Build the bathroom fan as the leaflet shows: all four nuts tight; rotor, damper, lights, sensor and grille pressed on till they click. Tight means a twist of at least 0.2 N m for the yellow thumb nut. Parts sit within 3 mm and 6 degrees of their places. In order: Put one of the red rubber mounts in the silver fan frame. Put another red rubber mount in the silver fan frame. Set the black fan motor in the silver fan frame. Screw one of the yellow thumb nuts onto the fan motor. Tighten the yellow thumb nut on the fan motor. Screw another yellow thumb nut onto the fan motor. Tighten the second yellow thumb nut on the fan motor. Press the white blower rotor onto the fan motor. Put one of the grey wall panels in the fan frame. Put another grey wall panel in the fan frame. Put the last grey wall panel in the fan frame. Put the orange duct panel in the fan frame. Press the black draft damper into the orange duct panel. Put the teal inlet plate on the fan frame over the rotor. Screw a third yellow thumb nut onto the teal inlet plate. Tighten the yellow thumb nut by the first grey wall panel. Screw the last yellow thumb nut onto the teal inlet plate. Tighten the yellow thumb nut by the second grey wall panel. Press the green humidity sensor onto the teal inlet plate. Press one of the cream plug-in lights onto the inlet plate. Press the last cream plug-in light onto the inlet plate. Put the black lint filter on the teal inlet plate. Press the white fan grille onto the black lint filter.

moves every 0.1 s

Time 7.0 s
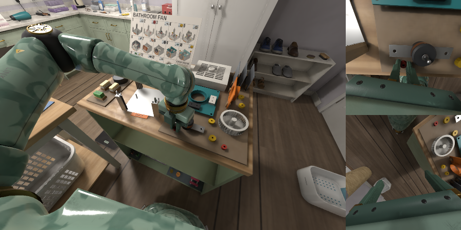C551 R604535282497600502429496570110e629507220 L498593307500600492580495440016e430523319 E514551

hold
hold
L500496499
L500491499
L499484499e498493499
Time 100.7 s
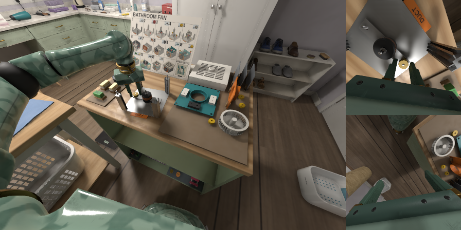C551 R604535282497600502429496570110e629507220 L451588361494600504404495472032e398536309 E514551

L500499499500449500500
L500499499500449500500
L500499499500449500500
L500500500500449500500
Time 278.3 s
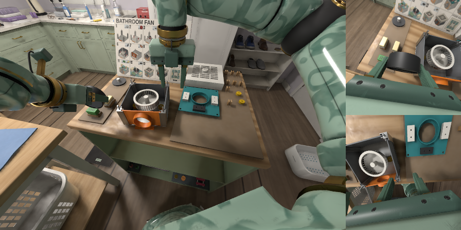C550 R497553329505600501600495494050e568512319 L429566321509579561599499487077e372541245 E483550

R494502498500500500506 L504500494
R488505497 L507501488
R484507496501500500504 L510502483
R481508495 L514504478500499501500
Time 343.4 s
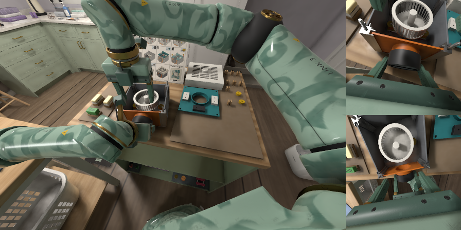C550 R469561320504600500600496494080e541516319 L468589307508581558599500487077e395553269 E483550

hold
L500500501
L500500502
L500499504
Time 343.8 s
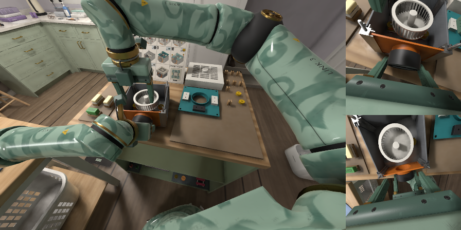C550 R469561320504600500600496494080e541516319 L468589307508581558599500487077e395553269 E483550

L501499504
L501499505
L500499505
L500499504
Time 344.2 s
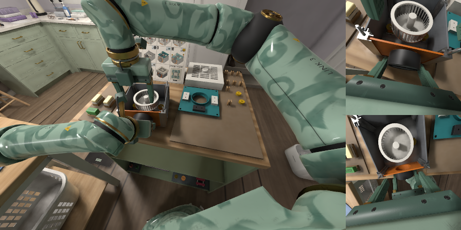C550 R469561320504600500600496494080e541516319 L468589310508581558599500487077e395553269 E483550

L501500503
L501500502
L500500502
L500500503
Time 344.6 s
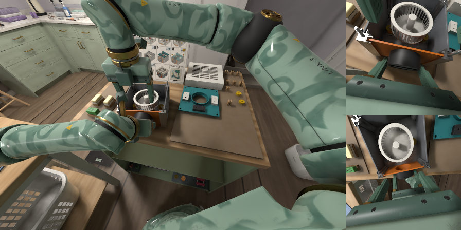C550 R469561320504600500600496494080e541516319 L468589311508581558599500487077e395553269 E483550

hold
L500500504
L501500505
hold
hold
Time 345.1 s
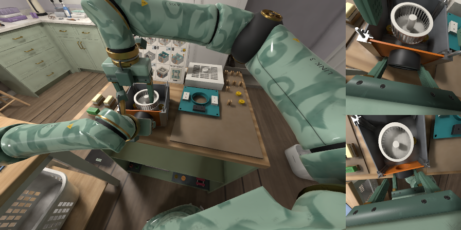C550 R469561320504600500600496494080e541517319 L469589311508581558599500487077e396553270 E483550

hold
hold
R500500504500500500497
R501500508500500501489
R501500515500500502500
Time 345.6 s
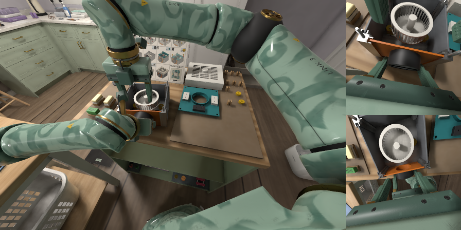C550 R469561321504600500600496494069e541516319 L469589311508581558599500487077e396553270 E483550

R501500521499500503487
R502500527499500504500
R503501532499500504487
R503501535499500505500
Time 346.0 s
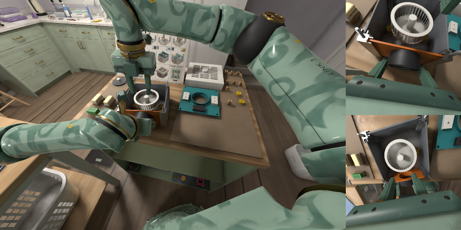C550 R469561332499600498600501494043e543518320 L469589311508581558599500487077e396553270 E483550

R502500535499500505488
R502500536499500505500
R501501537499500505487
R502502536499500505500
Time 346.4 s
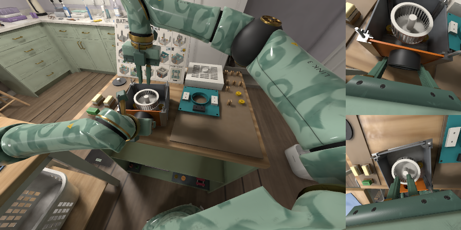C550 R470561347492600496599508494018e543519320 L469589311508581558599500487077e396553270 E483550

R502502536500500504489
R503502536500500504500
R503503535499500505495
R503513528
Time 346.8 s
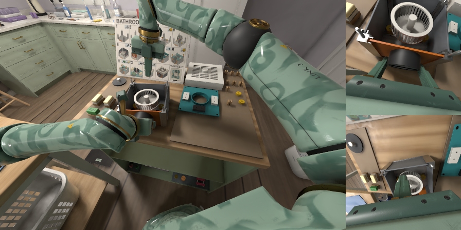C550 R471561360486599495599513494000e537520319 L469589311508581558599500487077e396553270 E483550

R502525518500500502500
R501532508
R501533502501500501500
R500529499
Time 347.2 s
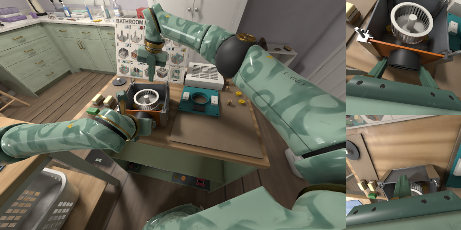C550 R472574366483598494598516494000e536527320 L469589311508581558599500487077e396553270 E483550

R499524499
R499517499
R500511499 L500500504
R501505500
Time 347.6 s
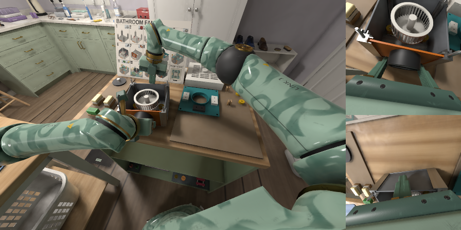C550 R471581365483598495598517494000e537531320 L469589311508581558599500487077e396553270 E483550

hold
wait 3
R500501501
hold
hold
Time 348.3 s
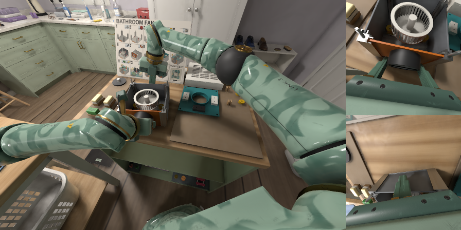C550 R471582365483598495598517494000e537532320 L469589311508581558599500487077e396553270 E483550

hold
R500500500
R500500499
R500500498
R500500497
R500500496 L500501505
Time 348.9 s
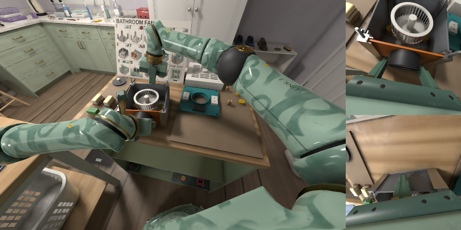C550 R471582365483598495598517494000e538532320 L469589311508581558599500487077e396553270 E483550

R499500495
R498500494 L500501507
R498501493 L500501508
R498501492 L500501509
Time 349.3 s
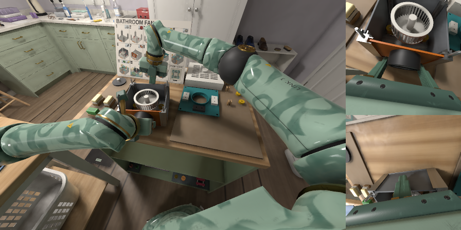C550 R472582365483599497598517494000e539532321 L469589311508581558599500487077e396553270 E483550

R498501491 L501502510
R498501490 L501502511
R497502489
hold
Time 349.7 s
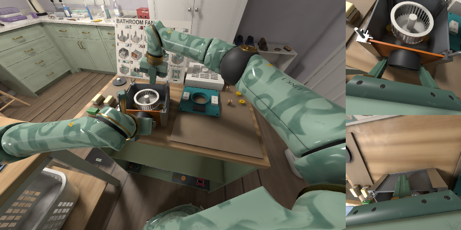C550 R472582365483599498598517493000e540532321 L469589311508582557599500487077e396552270 E483550

hold
R497502490 L500501510
R497501492 L500501508
R498501494 L500501506
R498501496 L500500504
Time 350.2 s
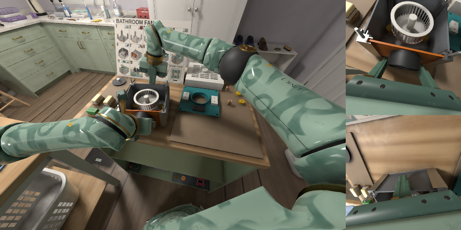C550 R472582365483599497598517494000e540532321 L468589311508582557599500487077e396552270 E483550

R498501498 L500500503
R499500500 L500499501
R499500501
R500500502 L500499500
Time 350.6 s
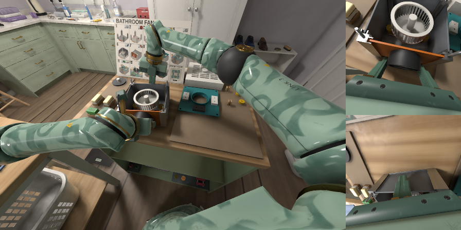C550 R471582365483598495598517494000e538532320 L468589311508581558599499487077e396552270 E483550

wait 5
R500499499
hold
hold
hold
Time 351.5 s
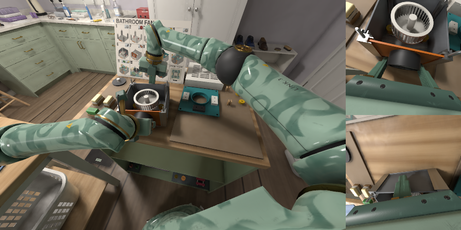C550 R471582365483598495598517494000e537532320 L468589311508581558599499487077e395553269 E483550

L500499500501501501509
hold
hold
L500499500500500500509
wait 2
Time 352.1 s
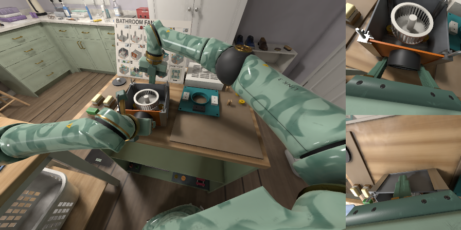C550 R471582365483598495598517494000e537532320 L468589311508581558599500487078e396553269 E483550

hold
L500499499
L500499498
L500500497
R500499499 L500500496
hold
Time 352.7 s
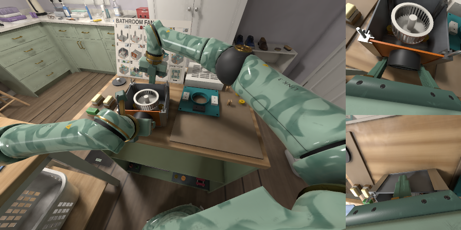C550 R471582365483598494598517494000e537532320 L468589310508581558599500487078e395553269 E483550

L500499497
L501499497
hold
hold
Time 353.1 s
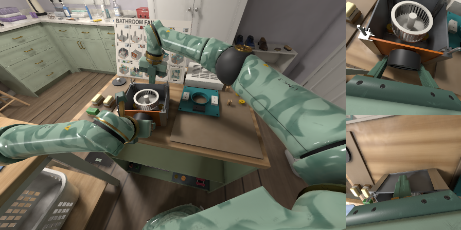C550 R471582365483598495598517494000e537532320 L468589309508581558599500487078e395552269 E483550

L500500499
hold
hold
L500499499500500500490
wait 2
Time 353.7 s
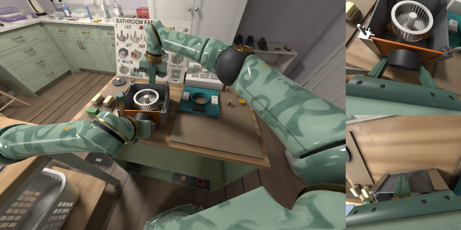C550 R471582365483598495598517494000e537532320 L468589309508581558599500487077e395552269 E483550

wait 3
L500499501
L500499503
L500499503
R500500498 L500499502
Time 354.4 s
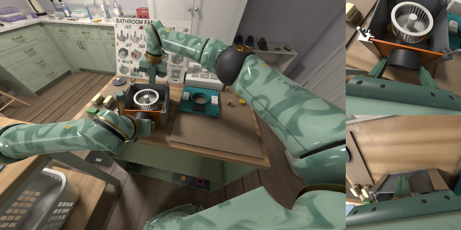C550 R471582365483598495598517494000e537532320 L468589310508581558599500487077e395552269 E483550

R500500497 L501499503
R500499497 L501499504
R500499496 L501499504501500500500
R499499495 L500499505
